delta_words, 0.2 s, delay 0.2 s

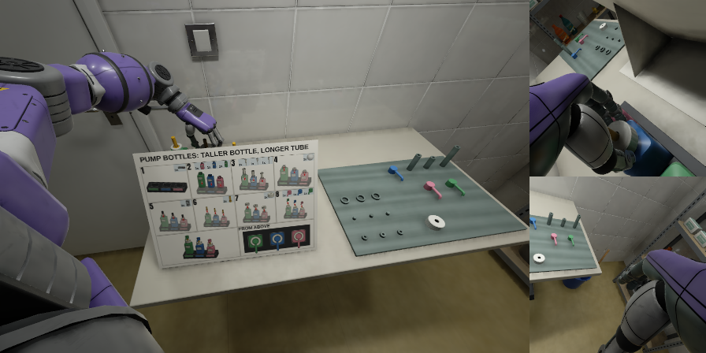R 542 149 -27, 0 100 0, 60 0 80, 96, tips 15 -12 123, 21 106 124, 4 106 125, -13 107 122. L -185 408 523, -1 100 0, -98 -1 18, 35, tips 16 -22 124, 24 -71 125, 6 -72 125, -10 -43 56. Base. Head 37 46. Camera 558, 0 71 70, 100 0 0

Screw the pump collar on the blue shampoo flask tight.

R right 0 L right 2 down 1 cw 18 open 3t500501500i500498500m500498500r500501501 B500500500
